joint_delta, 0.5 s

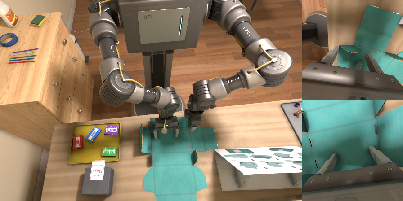R joints 88 -5 -125 96 -60 -25 12, 495 -18 858, 35 -1 -94, -2 -100 1, 100. L joints 93 15 -115 108 -66 -5 89, 451 116 915, 0 0 -100, 100 -5 0, 82. Torso joints 807. Base. Camera 793 -97 1775, -49 2 -87, 9 100 -3

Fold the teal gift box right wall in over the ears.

R494490493481493512491499 L494493497419508528432500 B500500500
